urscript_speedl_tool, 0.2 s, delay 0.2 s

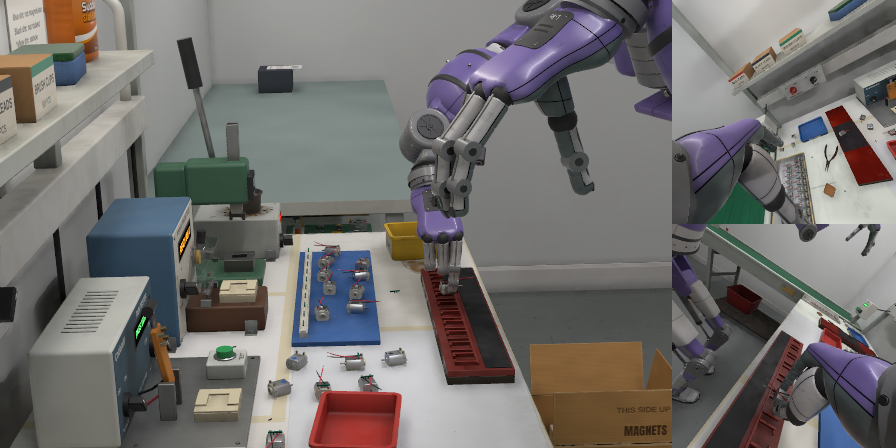R 154 508 1415, 6 100 1, 1 1 -100, 6, tips 15 34 124, 16 65 125, 6 45 63, -10 42 56. L 133 200 766, 0 100 0, 95 0 32, 96, tips 15 12 123, 21 -106 124, 4 -106 125, -13 -107 122. Base. Camera 570, -1 28 96, 100 3 0

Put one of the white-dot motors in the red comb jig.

speedl(in_tool([0.005, -0.013, 0.056, -0.05, 0.04, 0.04]), a=5) # right
rq_move(255) # right
set_thumb([0.000, 0.000, 0.000]) # right
set_index([0.000, 0.000, 0.000]) # right
set_middle([0.000, 0.000, 0.000]) # right
set_ring([0.000, 0.000, 0.000]) # right
speedl(in_tool([0.000, 0.000, 0.000, 0.00, 0.00, 0.00]), a=5) # left
rq_move(0) # left
set_thumb([0.000, 0.000, 0.000]) # left
set_index([0.000, 0.000, 0.000]) # left
set_middle([0.000, 0.000, 0.000]) # left
set_ring([0.000, 0.000, 0.000]) # left
set_base([0.000, 0.000, 0.00])
